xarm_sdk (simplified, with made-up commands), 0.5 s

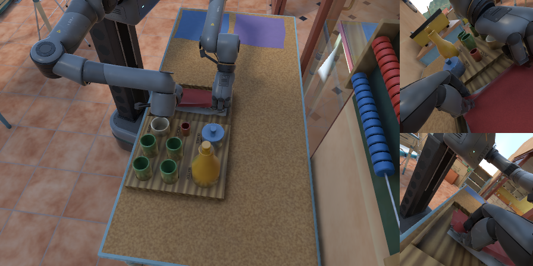R 364 -331 36, -6 23 -97, -24 94 24, 0, tips 21 39 123, 24 55 123, 6 50 120, -13 40 67. L 529 -281 47, -2 6 -100, -26 96 7, 0, tips 23 -40 123, 24 -56 124, 6 -49 119, -13 -40 67. Base. Camera 736 -952 836, -22 54 -81, 92 39 0
right.set_servo_cartesian([364.2, -331.2, 35.5, 166.0, 0.0, -165.8])
right.set_gripper_position(0)
right.move_thumb(21.5, 39.0, 123.2)
right.move_index(24.3, 55.0, 122.8)
right.move_middle(5.6, 50.1, 120.1)
right.move_ring(-13.1, 40.1, 67.0)
left.set_servo_cartesian([529.4, -280.7, 47.5, 176.1, -0.1, -165.0])
left.set_gripper_position(0)
left.move_thumb(22.9, -39.6, 123.3)
left.move_index(24.3, -56.1, 124.3)
left.move_middle(5.6, -49.0, 119.5)
left.move_ring(-13.1, -40.5, 66.7)
base.move(0.0, 0.0, 0.0)

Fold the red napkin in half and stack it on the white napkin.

right.set_servo_cartesian([365.6, -334.4, 34.4, 162.1, 0.0, -165.8])
right.move_thumb(21.6, 44.0, 121.6)
right.move_index(24.3, 50.1, 120.8)
right.move_middle(5.6, 49.5, 119.6)
right.move_ring(-13.1, 40.1, 67.1)
left.set_servo_cartesian([530.5, -282.1, 47.7, 175.2, -0.2, -165.0])
left.set_gripper_position(4)
left.move_thumb(23.3, -43.6, 122.1)
left.move_index(24.3, -50.1, 122.3)
left.move_middle(5.6, -48.8, 119.3)
left.move_ring(-13.1, -40.4, 67.3)
